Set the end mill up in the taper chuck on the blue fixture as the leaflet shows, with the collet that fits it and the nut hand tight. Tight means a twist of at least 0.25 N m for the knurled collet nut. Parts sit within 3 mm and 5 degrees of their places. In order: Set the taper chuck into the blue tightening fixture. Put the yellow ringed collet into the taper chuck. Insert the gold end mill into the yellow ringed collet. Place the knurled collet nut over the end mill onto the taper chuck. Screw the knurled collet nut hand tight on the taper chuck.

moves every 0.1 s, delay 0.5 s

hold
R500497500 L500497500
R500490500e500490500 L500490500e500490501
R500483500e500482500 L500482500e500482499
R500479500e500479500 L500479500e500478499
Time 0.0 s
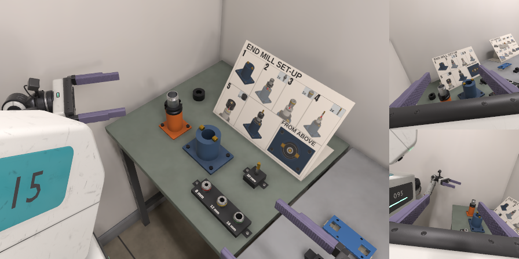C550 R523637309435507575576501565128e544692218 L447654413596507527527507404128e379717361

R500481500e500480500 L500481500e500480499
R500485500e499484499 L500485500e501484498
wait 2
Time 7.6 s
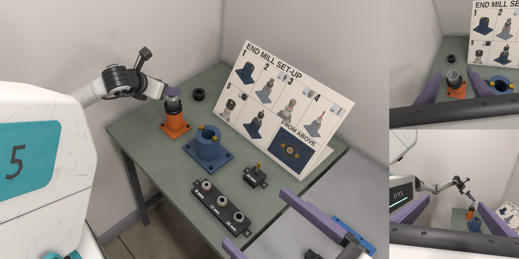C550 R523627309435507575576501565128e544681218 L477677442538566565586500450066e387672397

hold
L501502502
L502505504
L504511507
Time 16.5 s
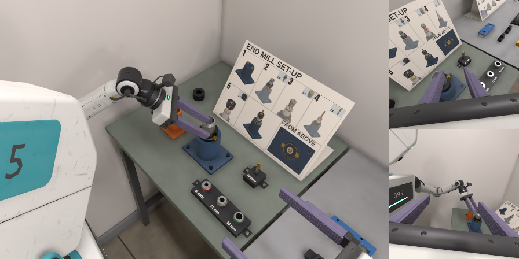C550 R523627309435507575576501566128e544681218 L507682401574567500499501400052e393677396

L509535474
L509529486500501500500
L507520495
L504511499
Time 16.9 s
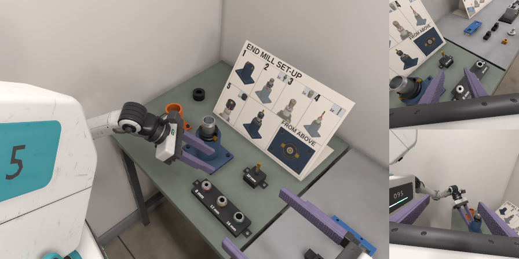C550 R523626309435507575576501566128e544681218 L510693378574567498497500400052e396685392

L501505500
hold
hold
hold
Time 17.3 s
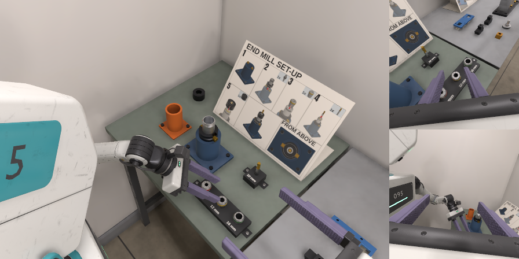C550 R523627309435507575576501566128e544681218 L514708366574567496495501400052e398694385

hold
hold
L501500501
hold
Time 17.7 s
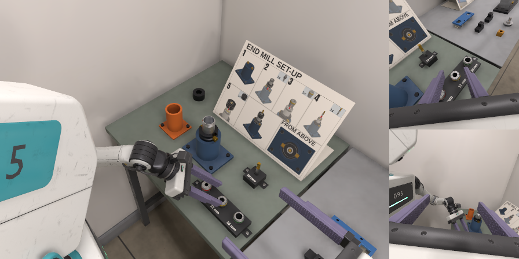C550 R523627309435507575576501565128e544681218 L515711365574567496494501400052e398695384

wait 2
L502504500
L504509500
L507515500499500500500
L509519500
L508516500
L505511500
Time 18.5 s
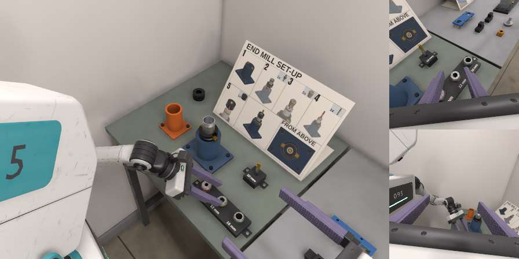C550 R523627309435507575576501565128e544681218 L516711365574567496494501400052e398695384

L502505500
L501501500
hold
L500500500500500500460
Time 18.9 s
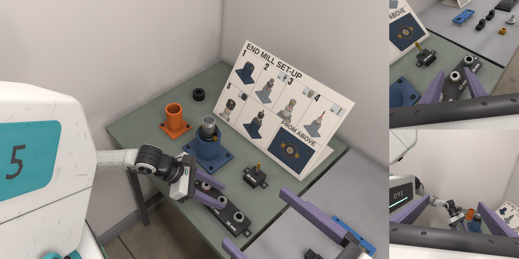C550 R523627309435507575576501565128e544681218 L519717365574567495494500400052e399698382

L500500500500500500460
L500500500500500500460
hold
L500500500500500500460
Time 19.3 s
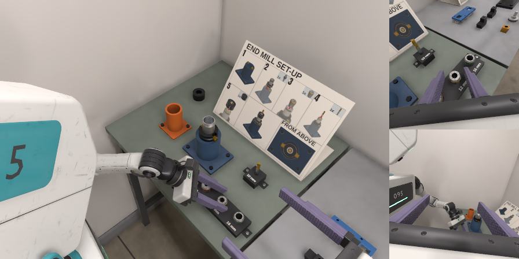C550 R523627309435507575576501565128e544681218 L520720365574567496494500400052e400699381

L500500500500500500490
L500500500500500500490
L500500500500500500490
hold
hold
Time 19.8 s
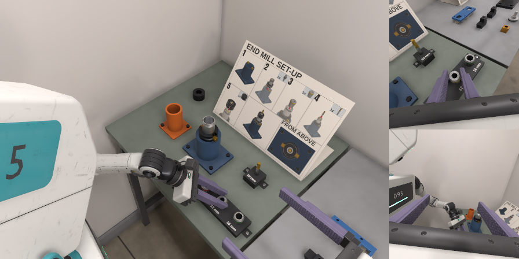C550 R523627309435507575576501565128e544681218 L520720365574567496494500400031e400699381

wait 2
L500495500
L500488500
L500477501
L499468503500499500500
L498464509500496500500
L498463516500493500500
L496463527500488500500
L494464535500484500500
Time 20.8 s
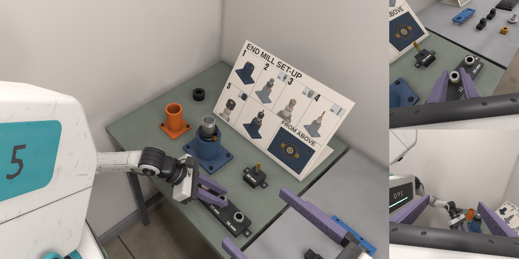C550 R523627309435507575576501565128e544681218 L520716365574567495494500400031e401698382

L493465539500482500500
L493465540500481500500
L493465540500481500500e519487508
L492465540500481500500
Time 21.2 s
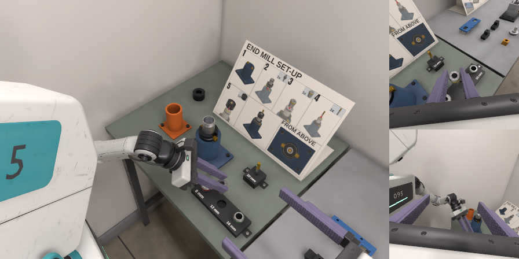C550 R523627309435507575576501565128e544681218 L519701371574567501502500400031e406694386

L491467540501482500500e514476513
L491469541501483500500e503466519
L491478542500485500500e494469517
L492489540500488500500e491481510
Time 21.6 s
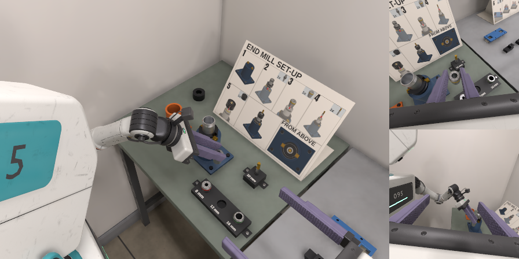C550 R523627309435507575576501565128e544681218 L516685388571568521530499404031e412688391

L494503531501493499500
L496514520501496499500
L497522510
L499524503
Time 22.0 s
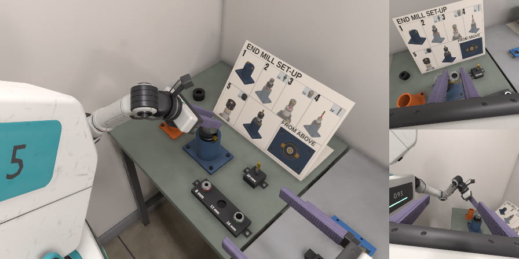C550 R523627309435507575576501565128e544681218 L512671406562568540554500416031e417677397

L500520500
L500514499
hold
L500501499
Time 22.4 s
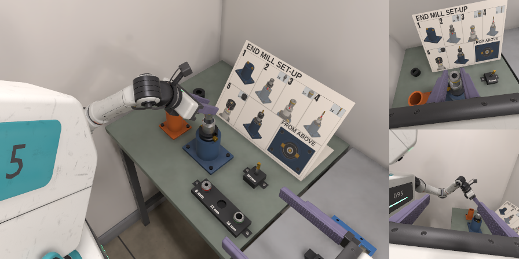C550 R523627309435507575576501565128e544681218 L510674418558567546562500422031e412674399

hold
hold
L500500500
L500502500500499501500
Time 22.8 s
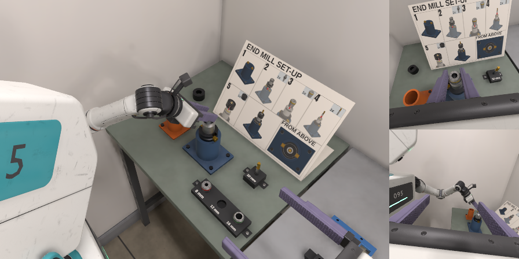C550 R523627309435507575576501565128e544681218 L510682418558567546562500422031e408677398

L500503499
L500503499
L500504500
L500504500
L500504500
hold
